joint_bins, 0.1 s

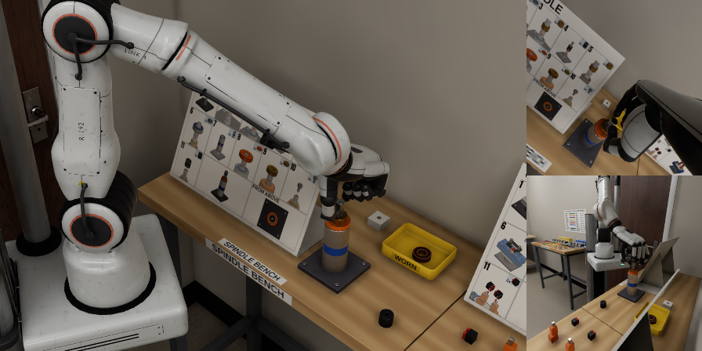R joints 19 -3 129 41 50 -107, 523 -12 166, 5 6 -100, 80 60 8, 11, tips 24 43 154, 25 89 157, 9 62 103, -14 57 91, -31 56 82. Torso joints 579. Base. Camera 23 -1036 1078, 25 76 -60, 95 -31 1

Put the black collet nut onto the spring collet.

128 128 128 128 128 128 20 128 128 128 128 128 128 128 128 128 128 128 128 128 128 129 128 128 128 128
